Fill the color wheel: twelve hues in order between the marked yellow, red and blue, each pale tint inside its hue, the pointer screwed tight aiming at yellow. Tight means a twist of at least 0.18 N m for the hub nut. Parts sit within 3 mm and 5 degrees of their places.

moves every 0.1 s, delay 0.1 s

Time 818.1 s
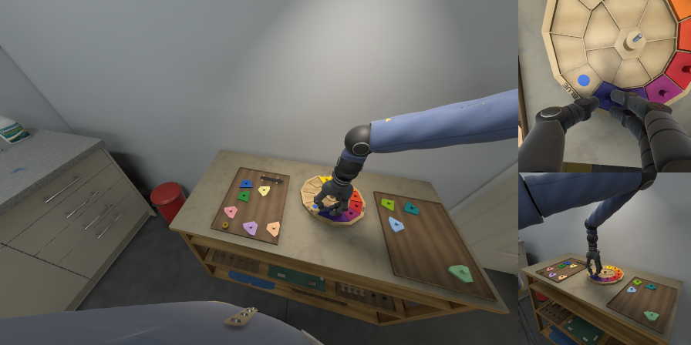C545 R575662355500600500598500479017t500480677i515519678m485519678e651516307

R499503500
R498502500
R499501499
R499500499
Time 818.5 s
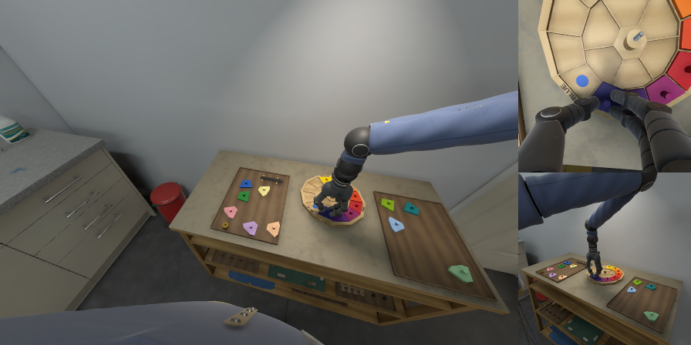C545 R575664355500600500598500479017t500480677i515519678m485519678e651517307

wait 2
Rt500505500i500496500m500495500
hold
Rt500506500i500496500
Rt500506500i500496500m500495500
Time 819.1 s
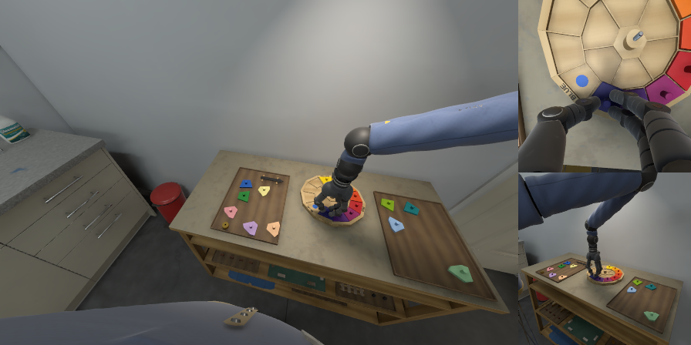C545 R575664355500600500598500479009t500484677i515516678m485515678e651517307

Rt500505500i500496500m500495500
Rt500501499i500496500m500495500
Rt500500499i500496500m500495500
Ri500496500m500496500
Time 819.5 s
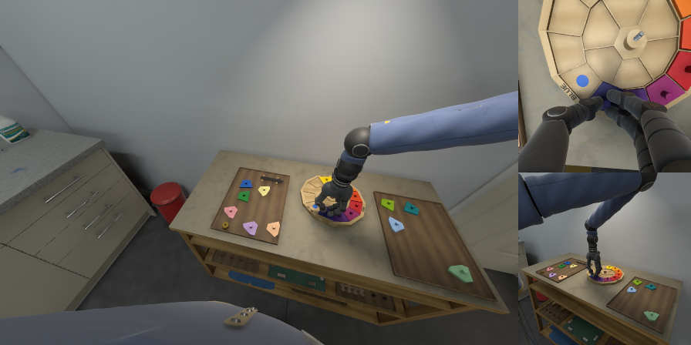C545 R575664355500600500598500479002t500486677i515512678m485510678e651517307

Ri500496500
Ri500501500m500499500
Rt500504499i500499500m500498499
Rt500505498i500499499
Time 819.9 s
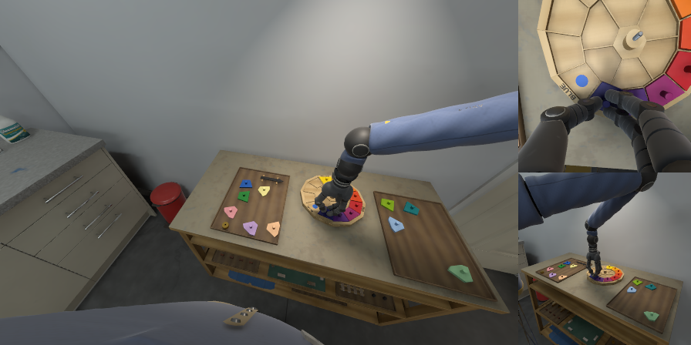C545 R575664355500600500598500479001t500485677i515510678m485508678e651517307

R498499499i500498499m500497498
R498498499m500497499
R497497499
hold
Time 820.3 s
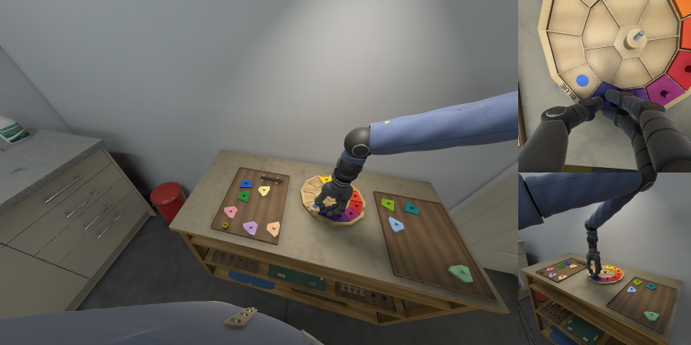C545 R575663355500600500598500479000t500487676i515511678m485507677e651517307

R497498499
R497498498
hold
hold
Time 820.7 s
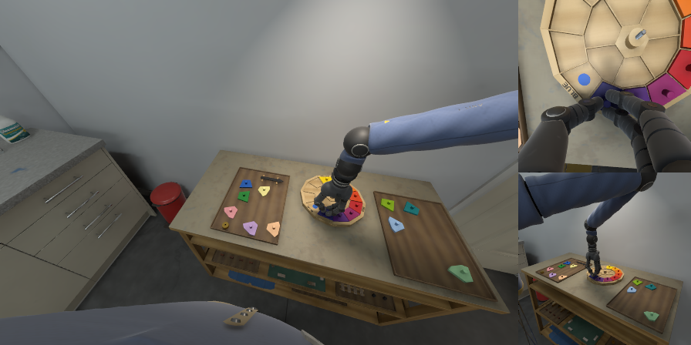C545 R574663355500600500598500479000t500487676i515511678m485506678e650517307

R499499500
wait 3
R498499499
R497499499500501500500
R498500499
R499501500
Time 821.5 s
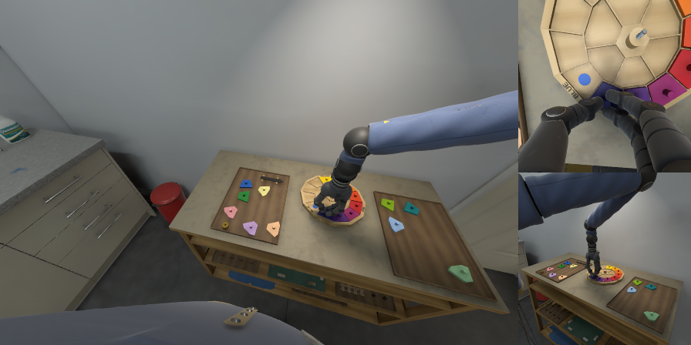C545 R573663355500600500598500478000t500487676i515511678m485506678e650517308

R499502500
R499502499
R499502499
R499502499
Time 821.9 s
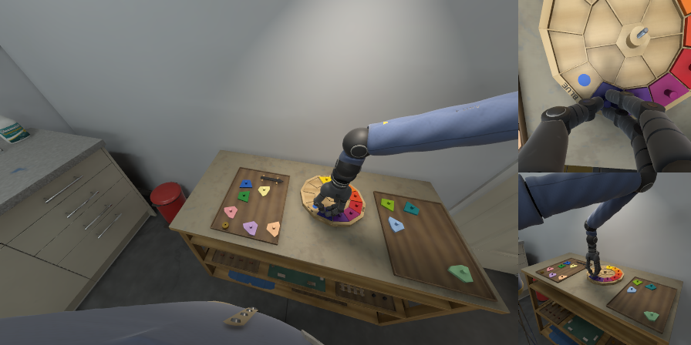C545 R574664355500600500598500478000t500487676i515511678m485506678e650518308

hold
hold
Rt500502499i500498499m500500499
Rt500498500i500502500m500505500
Rt500494501i500507501m500510501
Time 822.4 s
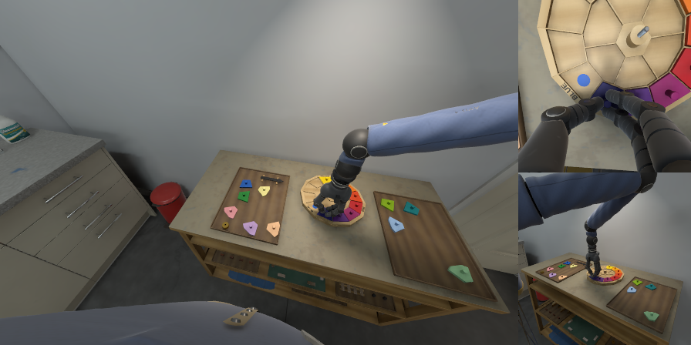C545 R574665355500600500598500478000t500487676i515511677m485507677e650518308

Rt500492501i500508501m500512501
Rt500492501i500508501m500511501
Rt500493501i500507501m500508501
Rm500506501
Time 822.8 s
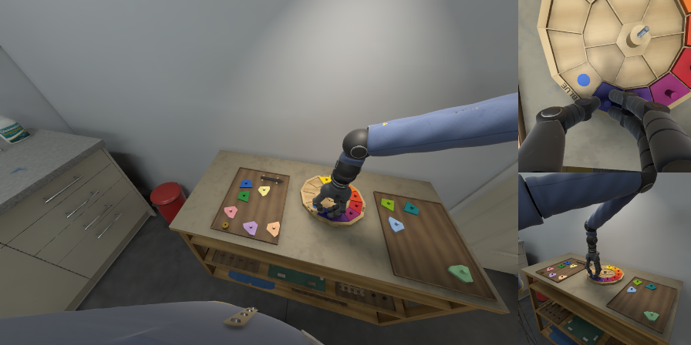C545 R574665355500600500598500478014t500481676i515517678m485518678e650518308

Ri500504501
R498499500
R498497500t500499500i500501500m500502500
R499492499t500504499i500497499m500497499
R499487499i500496499m500495499
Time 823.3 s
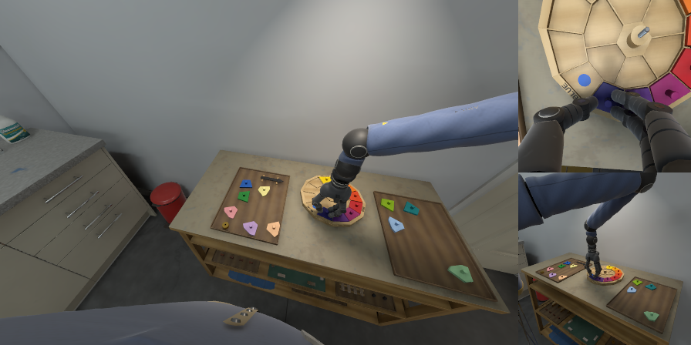C545 R573664355500600500598500478021t500477677i515521678m485522678e650518308

R493485502500502500500t500504499
R484484506500505500500t500500501i500499500m500500501
R474486512500508499500t500498501i500501501m500501501e482494515
R466490517500511499500e474497522
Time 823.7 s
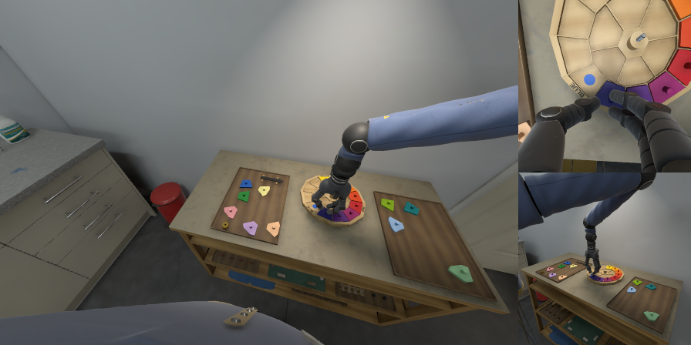C545 R569658357500600500596500473014t500481676i515517678m485518678e646514311

R461494520500513500500t500499500e472503525
R459496521500513500500e471506526
R459498520500514500500e469508526
R457498521501514500500e468509525
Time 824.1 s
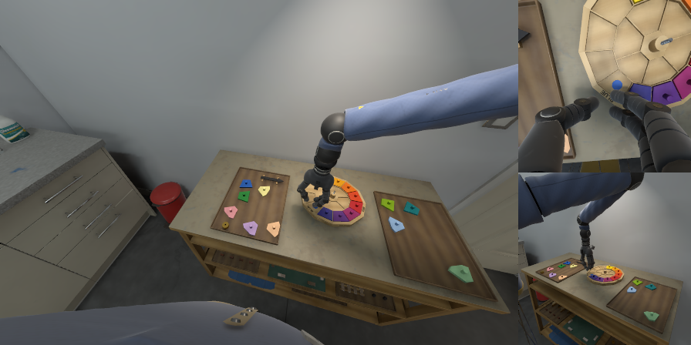C545 R555656364500600500591500458017t500480677i515519678m485519678e636515319

R457498521501514500500e467510525
R456499522500514500500e466511524
R456499522500514500500e465512523
R457499522501514500500e465512521
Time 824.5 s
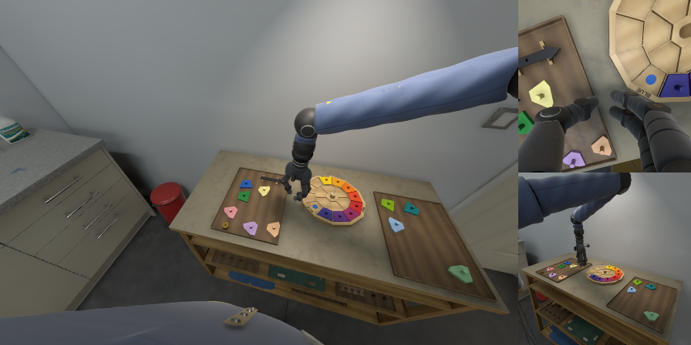C545 R537656374500600499579499439017t500480677i515519678m485519678e621518330

R458499521501514500500e465511519
R457499520501514500500e465512518
R458499520501514500500e464512517
R458499520501514500500
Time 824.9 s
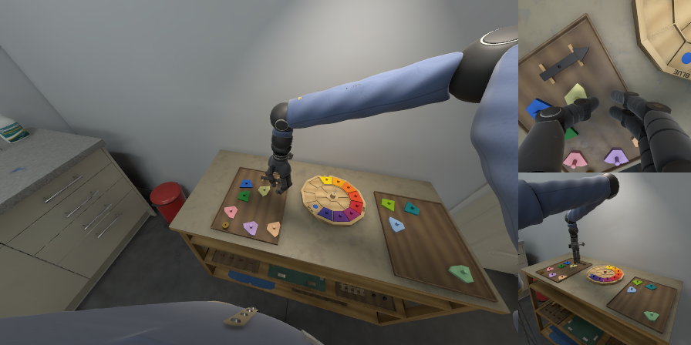C545 R519656383501600499564499424017t500480677i515519678m485519678e605522339

R457499520501514500500
R458499521501514500500
R458501520500514500500
R460503520501514500500
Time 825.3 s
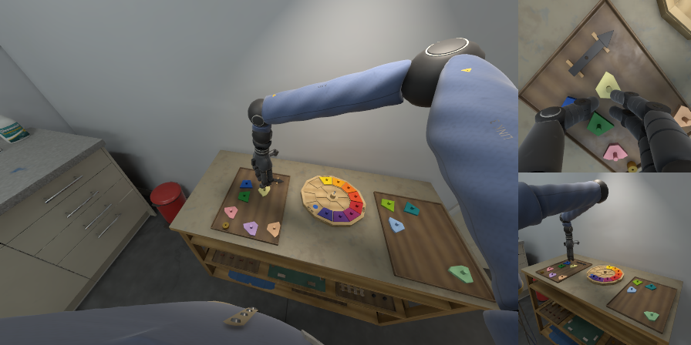C545 R500656392500600500547499411017t500480677i515519678m485519678e588528345

R463504519501513500500
R469507516501511500500
R479510511501507500500
R490511505501503500500
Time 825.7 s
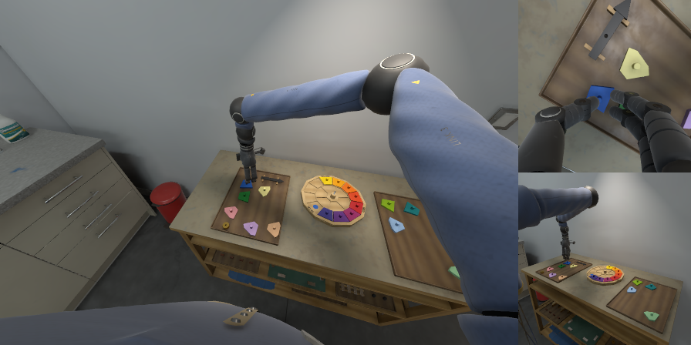C545 R485659401501600499528499404017t500480677i515519678m485519678e572534349

R497509500
R500505499
R500502499
hold
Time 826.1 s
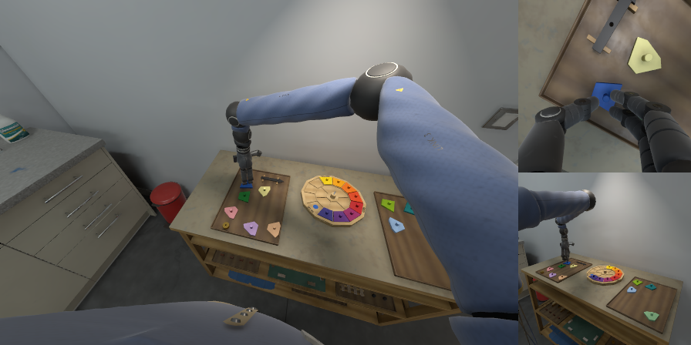C545 R482663402501600499526499403017t500480677i515519678m485519678e569538350

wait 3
R500499499
hold
R500499499
R500499499
hold
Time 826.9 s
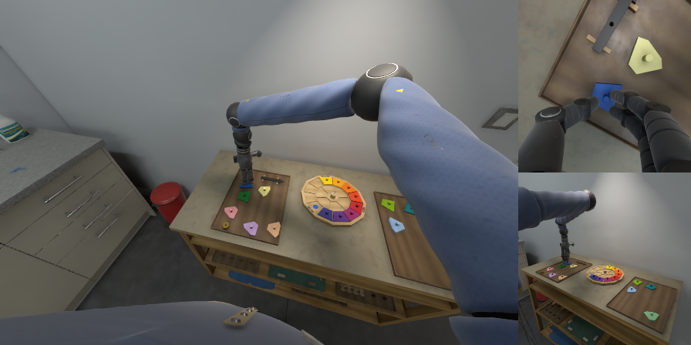C545 R483663402500600500526500403017t500480677i515519678m485519678e569538350

hold
R499502499
R499506498500501500500e499504500
R499508499e499505500
R500507500
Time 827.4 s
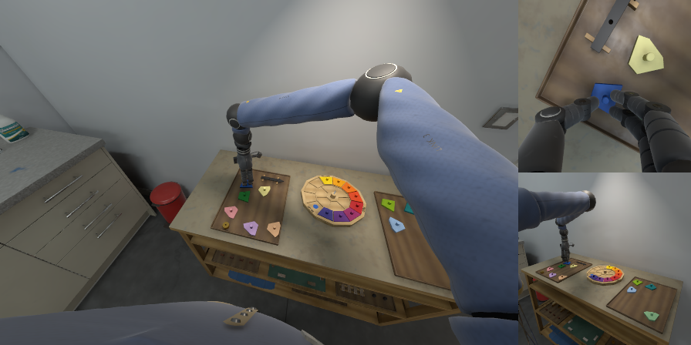C545 R482664402500600500525500403017t500480677i515519678m485519678e569538350

R500505500
R499504499
R499503499
hold
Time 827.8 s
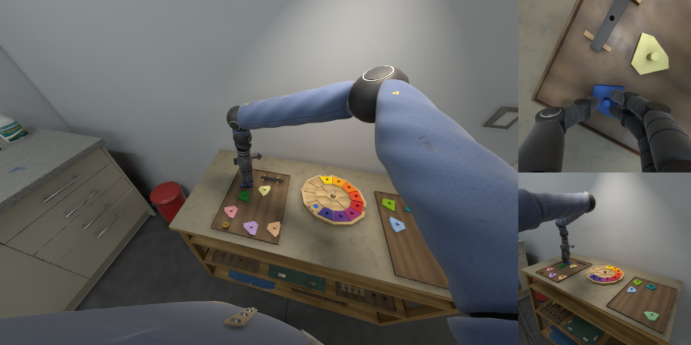C545 R482667402500600500525499403017t500480677i515519678m485519678e568539350

R500500498
hold
R500500499i500501500
Rm500501500
Rt500504500i500495500m500495500
Rt500505500
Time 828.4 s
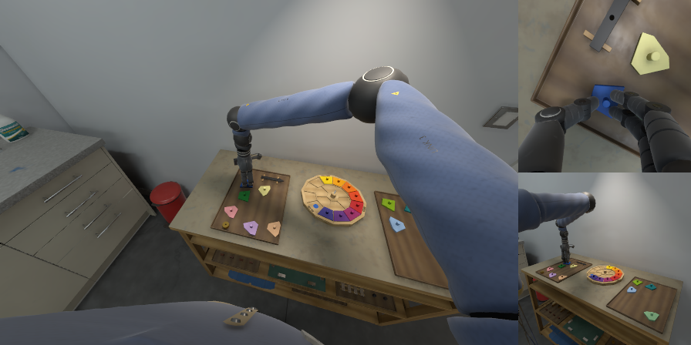C545 R482667402500600500525500403016t500480677i515518678m485519678e568540350

Ri500494500m500495500
Rt500505500i500494500m500494500
Rt500505500i500494500m500494500
Rt500505500i500494500m500494500
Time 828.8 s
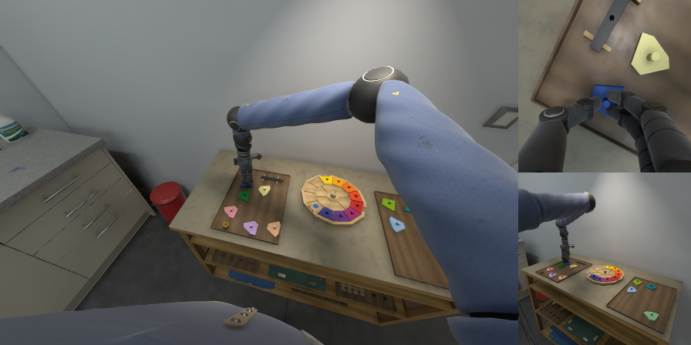C545 R482667402500600500525500403006t500484677i515513678m485513678e568539350

Rt500501499i500499499m500499499
Rt500503498i500498498m500498498
Ri500498498
Rt500505499i500496499m500497499
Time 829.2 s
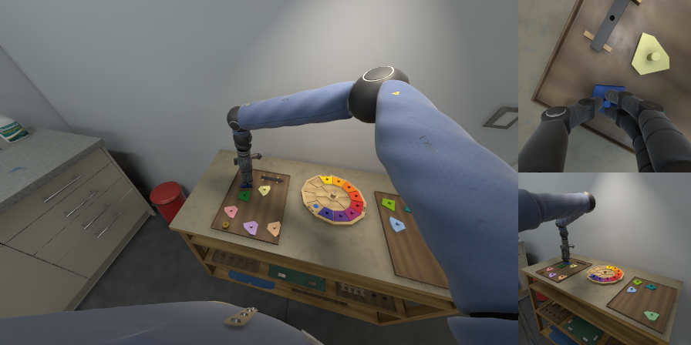C545 R482667402500600500525500403000t500487676i515510678m485509677e568540350

Rt500504499
hold
R500497499
R500494499
R499488499
R500483498
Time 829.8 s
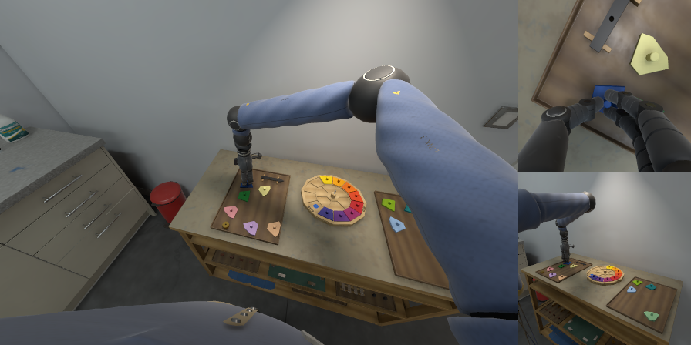C545 R483666402500600500525500403000t500487676i515509678m485509678e568538350

R503479497500501500500
R507476496500503500500
R517478490500506500500
R528483485500510500500
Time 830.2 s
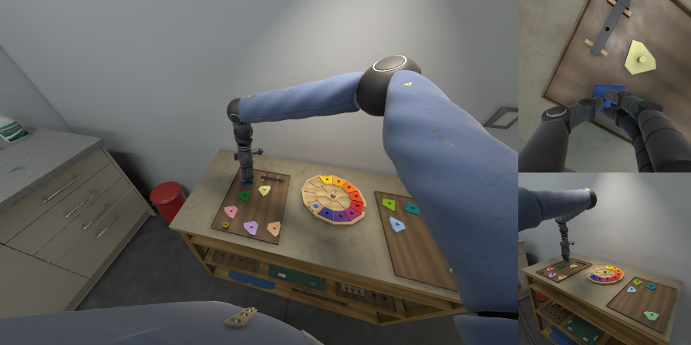C545 R484658401500600500523500403000t500487676i515509678m485509678e572534349

R538490483500513500500e541493492
R542495482499515500500e539483490
R544498481499516500500e540485488
R544499480499516500500e544496486
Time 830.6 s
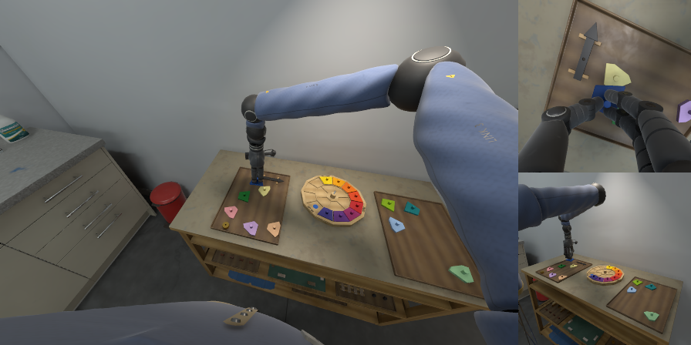C545 R499654395500600500505500400000t500487676i515509678m485509678e588529345

R544499479499516500500e547503485
R544498479499516500500e546504484
R543499478499516500500e545504482
R543500478499517500500e543504481
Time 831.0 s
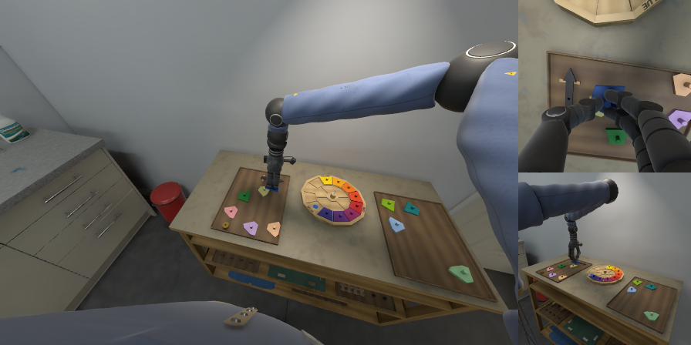C545 R519654386499600500480500402000t500487676i515509678m485509678e608528338

R544498480499517499500
R544498480499516499500
R544499479499516500500
R544498480500516500500e541502473
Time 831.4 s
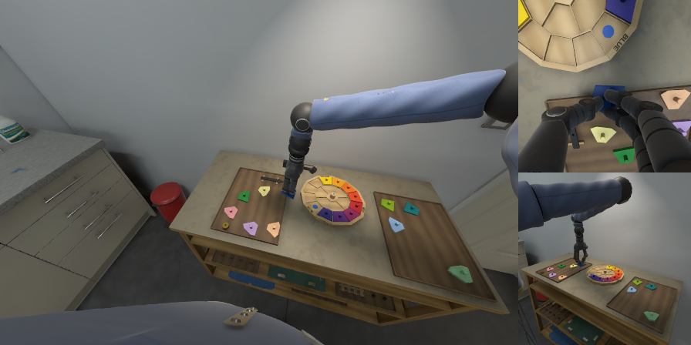C545 R541654376499600500453500412000t500487676i515509678m485509678e632530326

R543499480500516500500e538501472
R540501480499515499500
R534506483499513499500
R526510487499510500500
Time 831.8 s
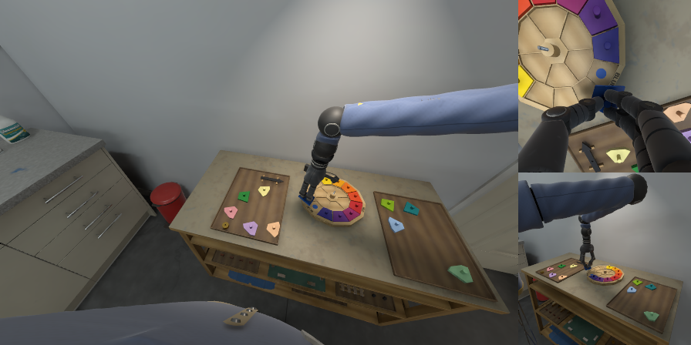C545 R557654369499600500436500423000t500487676i515509678m485509678e644530317

R515514492500506500500
R504514497500502499500
R499511499
R498506500
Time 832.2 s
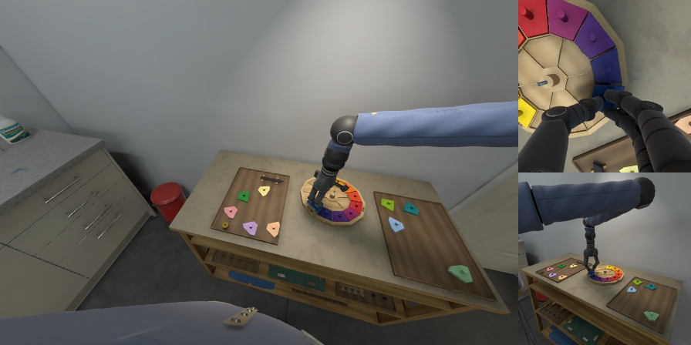C545 R565660365499600500428499430000t500487676i515509678m485509678e650534313

hold
hold
hold
R499499499
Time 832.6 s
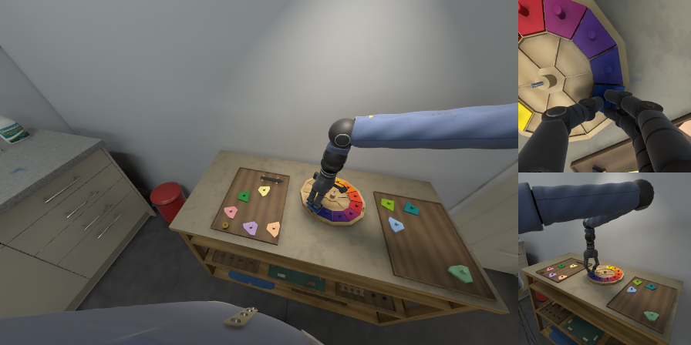C545 R565662365500600500429499430000t500487676i515509678m485509678e650536313

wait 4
R498499500
hold
hold
hold
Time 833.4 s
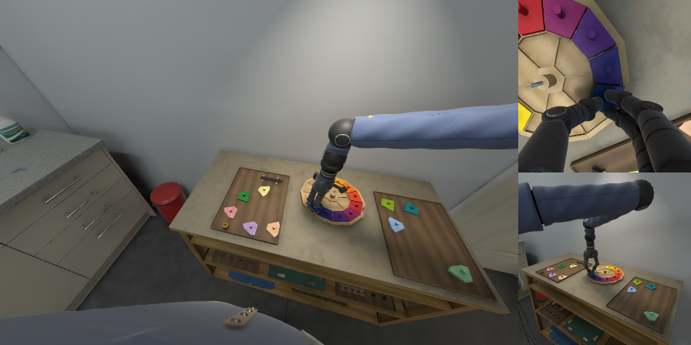C545 R565662365500600500429499430000t500487676i515509678m485509678e650536313

hold
R500499500500501500500
R501500501500502500500
R501501501500502500500
R500501500
hold
